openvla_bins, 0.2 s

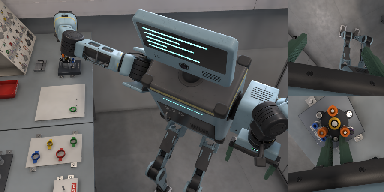R -432 -242 1560, -6 86 50, -99 -13 11, 13. L 318 215 838, -3 75 66, -85 -37 38, 110. Base. Camera 951, 3 -75 -66

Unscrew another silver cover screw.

130 129 127 125 195 188 55 128 128 128 128 128 128 255 128 128 128
